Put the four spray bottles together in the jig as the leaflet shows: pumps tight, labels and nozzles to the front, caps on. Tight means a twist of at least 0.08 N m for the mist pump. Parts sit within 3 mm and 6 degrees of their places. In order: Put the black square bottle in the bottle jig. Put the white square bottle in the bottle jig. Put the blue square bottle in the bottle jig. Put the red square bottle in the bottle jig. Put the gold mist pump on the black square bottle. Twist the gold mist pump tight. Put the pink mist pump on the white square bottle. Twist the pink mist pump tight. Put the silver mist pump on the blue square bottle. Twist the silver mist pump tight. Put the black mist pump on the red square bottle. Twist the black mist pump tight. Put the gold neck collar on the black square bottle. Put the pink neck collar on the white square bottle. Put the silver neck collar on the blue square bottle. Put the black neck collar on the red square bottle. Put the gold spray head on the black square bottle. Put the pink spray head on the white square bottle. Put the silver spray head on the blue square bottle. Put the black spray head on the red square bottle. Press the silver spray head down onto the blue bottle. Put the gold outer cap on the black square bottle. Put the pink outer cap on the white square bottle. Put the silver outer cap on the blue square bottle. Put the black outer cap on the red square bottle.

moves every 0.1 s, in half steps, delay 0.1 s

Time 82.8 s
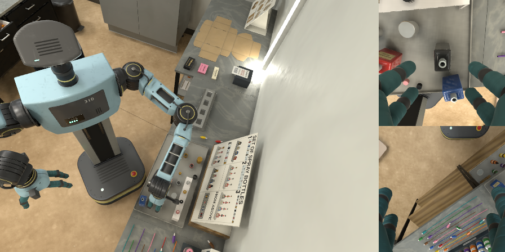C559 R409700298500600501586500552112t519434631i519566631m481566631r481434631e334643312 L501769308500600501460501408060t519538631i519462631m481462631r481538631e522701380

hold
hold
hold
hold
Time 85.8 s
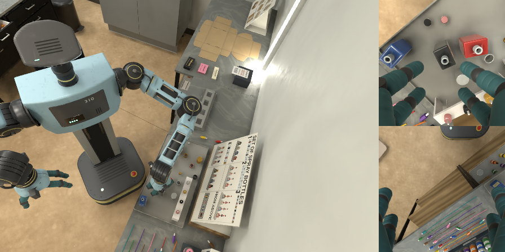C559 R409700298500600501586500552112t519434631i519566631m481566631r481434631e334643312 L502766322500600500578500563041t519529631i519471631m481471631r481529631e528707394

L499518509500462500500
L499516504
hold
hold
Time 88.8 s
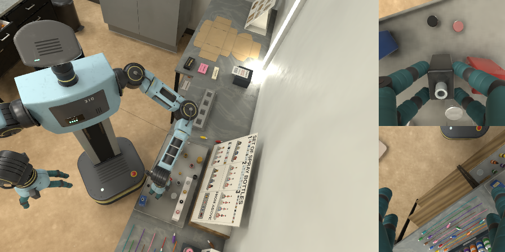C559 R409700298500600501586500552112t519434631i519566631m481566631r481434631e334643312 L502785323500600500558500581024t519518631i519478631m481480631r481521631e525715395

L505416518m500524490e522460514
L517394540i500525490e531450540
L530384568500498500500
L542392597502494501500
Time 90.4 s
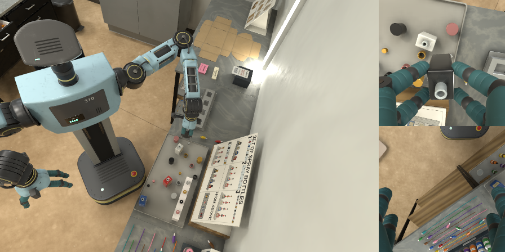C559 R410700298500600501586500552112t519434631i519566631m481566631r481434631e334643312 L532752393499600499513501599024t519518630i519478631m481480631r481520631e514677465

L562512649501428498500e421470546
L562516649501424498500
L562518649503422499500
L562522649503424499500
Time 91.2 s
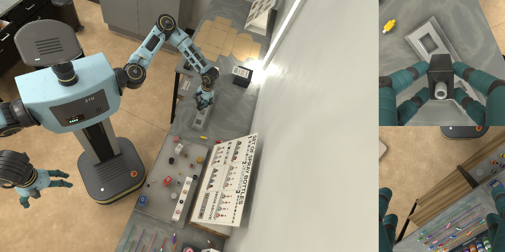C559 R410700298500600501586500552112t519434631i519566631m481566631r481434631e334643312 L554758443499600499435500576024t519518630i519478631m481480631r481520631e494670477

L562534646503452499500e522530495
L561536643503454499500e535540490
L559538639504456498500e543548485
L553538626504460498500
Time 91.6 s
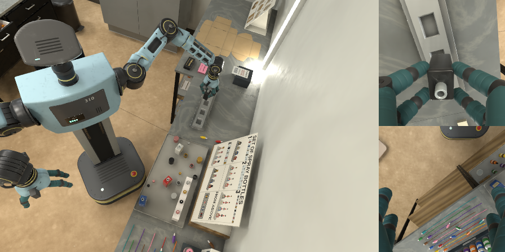C559 R410700298500600501586500552112t519434631i519566631m481566631r481434631e334643312 L565764468499600499416500554024t519518630i519478631m481480631r481520631e497675476

L545538606504466498500
L532534571502476497500t500485495
L521528540502486497500
L511516517
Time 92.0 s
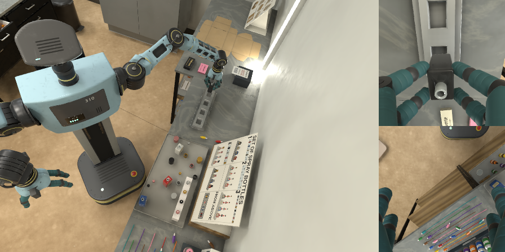C559 R410700299500600501586500552112t519434631i519566631m481566631r481434631e334643312 L573771487499600499406499535024t519518630i519478631m481480631r481520631e505684473

hold
hold
hold
hold
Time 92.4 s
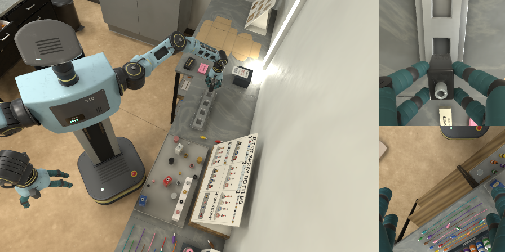C559 R410700298500600501586500552112t519434631i519566631m481566631r481434631e334643312 L574773489500600500405500532024t519518631i519478631m481480631r481520631e507686471

hold
hold
L497498498
L495498497
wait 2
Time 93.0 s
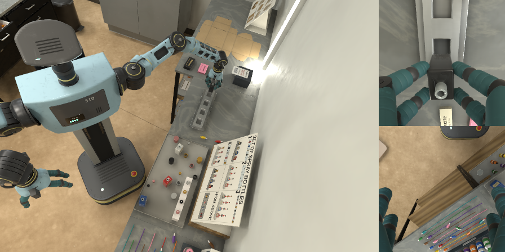C559 R410700298500600501586500552112t519434631i519566631m481566631r481434631e334643312 L574774489500600500405500533024t519518631i519478631m481480631r481520631e507686472

hold
L494512487500504500500
L491524477500508500500
L490526475500508500500
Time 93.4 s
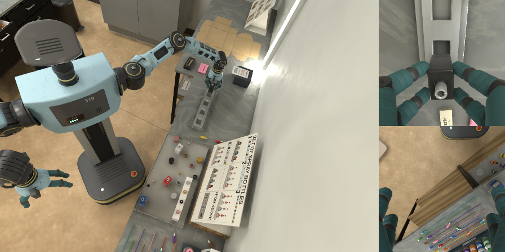C559 R410700298500600501586500552112t519434631i519566631m481566631r481434631e334643312 L574775488500600500406500534024t519518631i519478631m481480631r481520631e507686472

L492520480500506500500
L493514488
L496512495
L498512499
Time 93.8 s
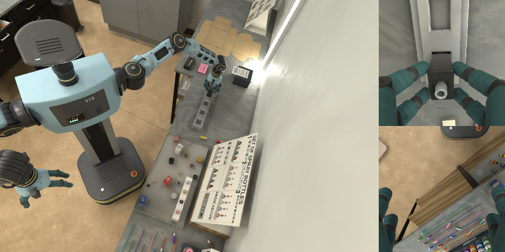C559 R410700298500600501586500552112t519434631i519566631m481566631r481434631e334643312 L573779485500600500407500537024t519518631i519478631m481480631r481520631e507686471

L498514499
L497518501
L497520501
L497518501
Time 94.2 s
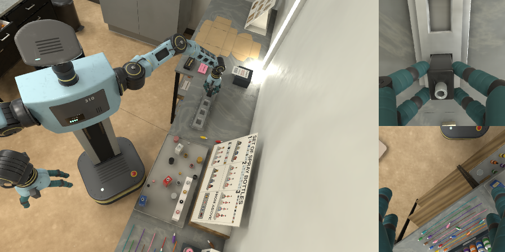C559 R410700298500600501586500552112t519434631i519566631m481566631r481434631e334643312 L573782485500600500407500537024t519518631i519478631m481480631r481520631e508687471

L498512499
L498506499
hold
hold
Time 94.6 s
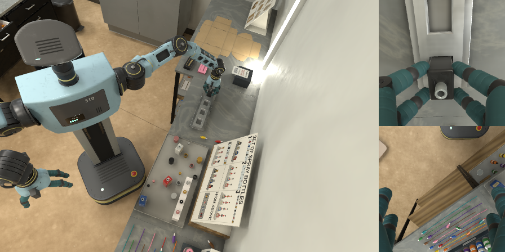C559 R410700298500600501586500552112t519434631i519566631m481566631r481434631e334643312 L573784485500600500407500537024t519518631i519478631m481480631r481520631e509689470

hold
Lt500489496i500520493m500519493r500482494
Lt500496499i500507498m500507498r500494498
Lt500501500i500499500m500499500r500501500
L497496501t500503500i500497500m500497500r500503500
L497486501t500504500i500495500m500495500r500504500
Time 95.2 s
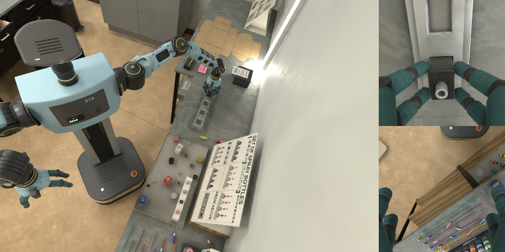C559 R410700298500600501586500552112t519434631i519566631m481566631r481434631e334643312 L573784485500600500407500537027t519520631i519477631m481479631r481522631e509689470

L498474499500502500500t500516500i500485500m500484500r500515500
L494454494500512500500t500514500i500489500m500487500r500513500e478480515
L491438485500528500500m500491500r500508500e470470521
L484438466500558500500t500503500i500498500e466466523
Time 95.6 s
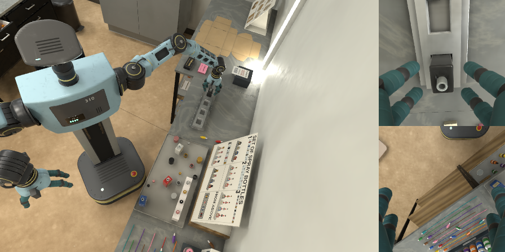C559 R410700298500600501586500552112t519434631i519566631m481566631r481434631e334643312 L573779484500600500409500540052t519534631i519466631m481466631r481534631e508687471

L478446450500588500500e469472522
L475460436500612500500e468478520
L472470429500624500500
L470478425499630502500
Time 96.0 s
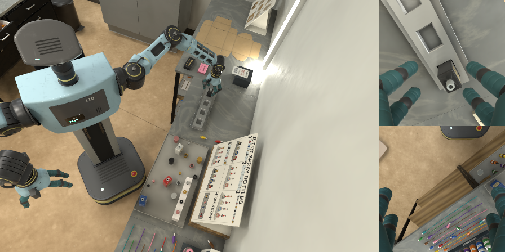C559 R410700298500600501586500552112t519434631i519566631m481566631r481434631e334643312 L569771475500600500440500580055t519536631i519465631m481465631r481535631e502682475

L469482424499632502500e482490510
L467486426499632502500e482496510
L469488424499630502500
L467490426499630502500
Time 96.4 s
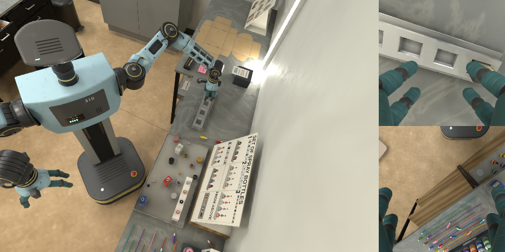C559 R410700298500600501586500552112t519434631i519566631m481566631r481434631e334643312 L565768463500600501512499599055t519536631i519465631m481465631r481535631e498679477

L466492425499630502500e493496503
L465494426499632502500e496500502
L466494425497632501500e496500502
L465496426497630501500e504500498
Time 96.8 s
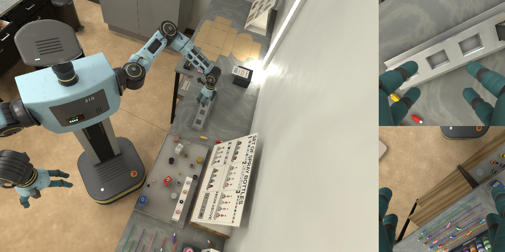C559 R410700298500600500586500552112t519434631i519566631m481566631r481434631e334643312 L559767450500600501578500563055t519536631i519465631m481465631r481535631e497678477

L466498428500630500500e508498496
L464498428500630500500e512500493
L464498428500630500500e512498493
L464498428499630502500e514502493
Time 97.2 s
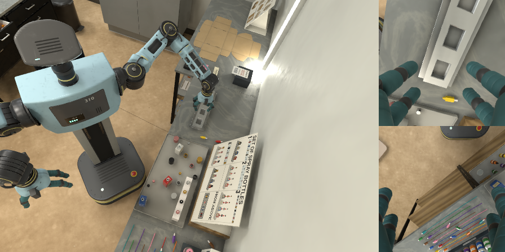C559 R410700298500600501586500552112t519434631i519566631m481566631r481434631e334643312 L554767438500600501600500492055t519536631i519465631m481465631r481535631e497678477

L464500428499632502500e518502490
L464500428499632502500e523504487
L462502427497632501500e523502487
L462502430497630501500e524504485
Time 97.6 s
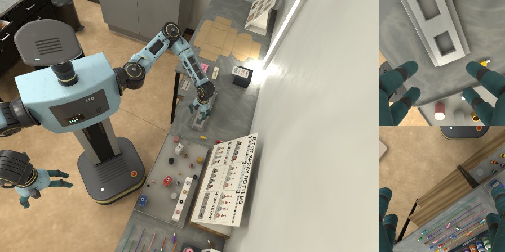C559 R410700298500600500586500552112t519434631i519566631m481566631r481434631e334643312 L548767425500600501566501425055t519536631i519465631m481465631r481535631e500678475

L460502430499630502500e528504483
L461502431500630500500e530508479
L460504430500630500500
L460504430499630502500
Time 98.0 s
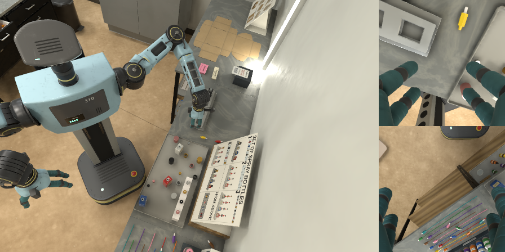C559 R410700298500600501586500552112t519434631i519566631m481566631r481434631e334643312 L542768413500600501495501400055t519536631i519465631m481465631r481535631e505679472

L460504430499630502500
L460506430497630501500
L460506430497630501500e539516466
L457508431497632501500e540522462
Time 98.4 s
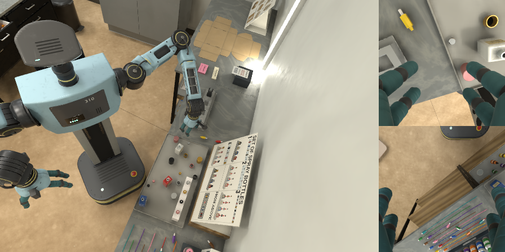C559 R410700298500600501586500552112t519434631i519566631m481566631r481434631e334643312 L536769401500600501428500431055t519536631i519465631m481465631r481535631e512680467

L457508431500632500500e542524458
L459510432500630500500
L459510435500626500500
L462514441499612502500
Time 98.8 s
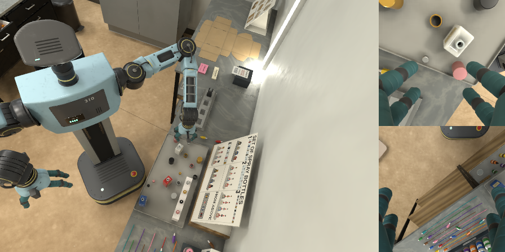C559 R410700298500600500586500552112t519434631i519566631m481566631r481434631e334643312 L529770390500600501400500501055t519536631i519465631m481465631r481535631e519684460

L467516452499594502500
L478520469499564502500
L487522484498536499500
L493516493
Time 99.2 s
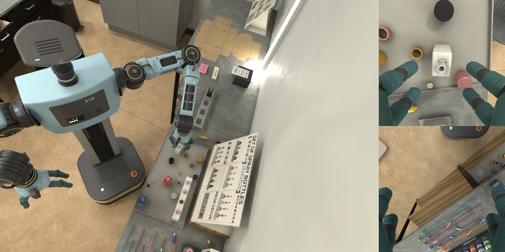C559 R410700298500600501586500552112t519434631i519566631m481566631r481434631e334643312 L524773382500600501413499550055t519536631i519465631m481465631r481535631e525687452

hold
hold
L499500502500500500500
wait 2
L499510502t500495500i500505500m500505500r500495500
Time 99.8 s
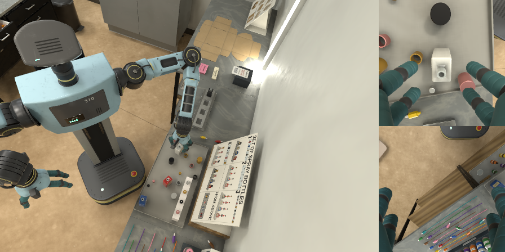C559 R410700298500600501586500552112t519434631i519566631m481566631r481434631e334643312 L524775381500600500415500553055t519536631i519465631m481465631r481535631e525688451

L499522502500498500500
L499536502t500495500i500505500m500505500r500495500
L499542502500498500500t500495500i500505500m500505500r500495500
L499542502t500495500i500505500m500505500r500495500
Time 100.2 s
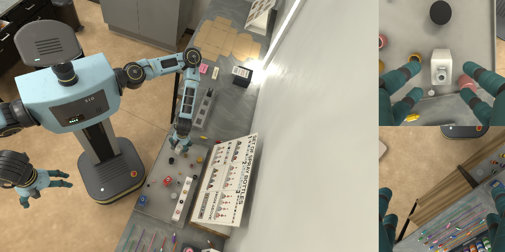C559 R410700298500600501586500552112t519434631i519566631m481566631r481434631e334643312 L524778381500600500415500553046t519531631i519469631m481469631r481531631e526689449

L499534502t500495500i500505500m500505500r500495500
L499520502t500495500i500505500m500505500r500495500
Lt500495500i500506500m500505500r500495500
Lt500495500i500506500m500505500r500495500
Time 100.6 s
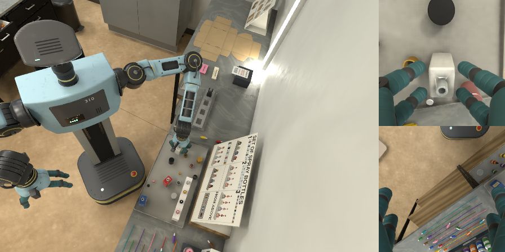C559 R410700298500600501586500552112t519434631i519566631m481566631r481434631e334643312 L524785381500600501415500552035t519525631i519474631m481474631r481525631e527691447

Lt500495500i500506500m500505500r500495500
Lt500497500i500501500m500505500r500495500
Lt500496499i500506499m500505499r500495499
Lt500490496i500516494m500514495r500486495
Lt500485494i500524490m500523491r500478491
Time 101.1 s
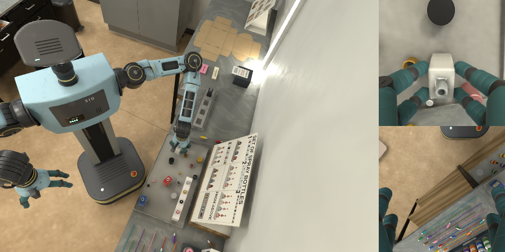C559 R410700298500600501586500552112t519434631i519566631m481566631r481434631e334643312 L524785381500600500415500552027t519521632i519478632m481478632r481521632e527691447

L497490501t500484493i500526488m500525489r500476489
L501476503500496500500t500485494i500525489r500477490
L507454514500482500500
L517440533500460500500
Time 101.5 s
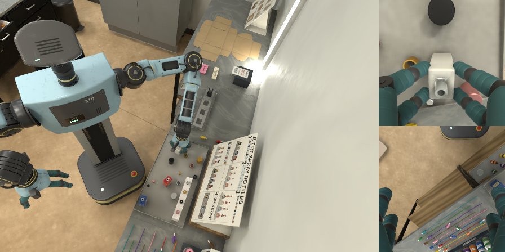C559 R410700298500600501586500552112t519434631i519566631m481566631r481434631e334643312 L524784381500600500414500552024t519520630i519479631m481479631r481520631e527690448

L532440560500430500500
L545448580500404500500e448462576
L553460595500386500500e439464577
L554470600500378500500e437468571
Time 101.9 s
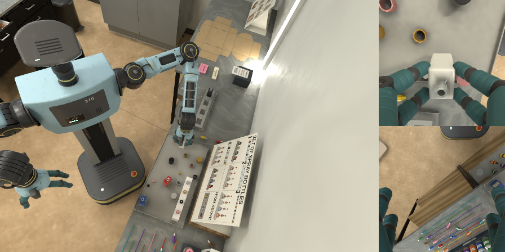C559 R410700298500600501586500552112t519434631i519566631m481566631r481434631e334643312 L529774389500600500402500520024t519520630i519479631m481479631r481520631e521684457

L554480603500374500500e439472560
L553486605500374500500e441474550
L553488605503374499500e449482541
L552490606503374499500e454486534
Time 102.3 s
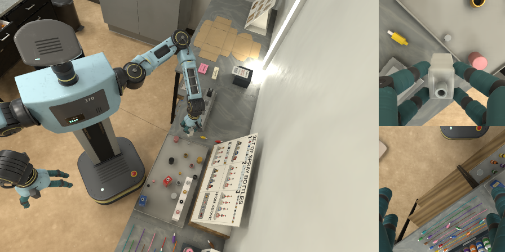C559 R410700298500600501586500552112t519434631i519566631m481566631r481434631e334643312 L539770406499600499414499450024t519520630i519479631m481479631r481520631e510679468

L552494606501376498500e457488529
L552498606501376498500e463492523
L549498607501376498500e469496518
L549500607501374498500e477498513
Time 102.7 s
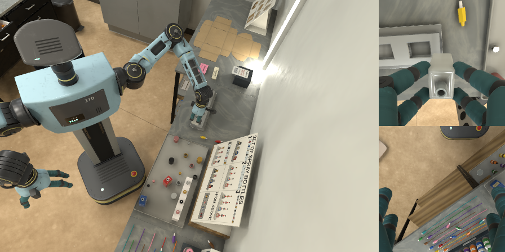C559 R410700298500600501586500552112t519434631i519566631m481566631r481434631e334643312 L548770424500600500470500405024t519520630i519479631m481479631r481520631e503677474

L548502608501374498500e481500511
L548504608501374498500e487506508
L547508607501376498500
L544510603502380501500
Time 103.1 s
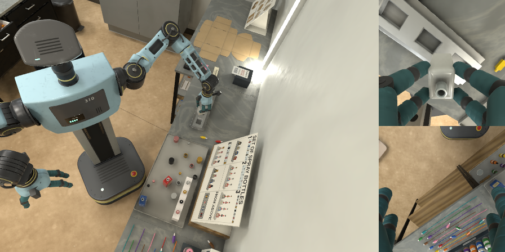C559 R410700298500600501586500552112t519434631i519566631m481566631r481434631e334643312 L556770442500600500542500409024t519520630i519479631m481479631r481520631e499677476

L539514593502392501500
L532516579503408499500e513514494
L522520553501438498500
L511520531502464497500
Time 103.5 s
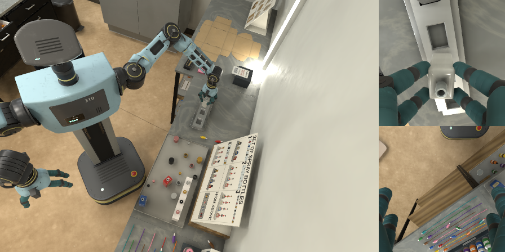C559 R410700298500600501586500552112t519434631i519566631m481566631r481434631e334643312 L564773459499600499588501453024t519520630i519479631m481479631r481520631e500679475

L503516514
hold
hold
hold
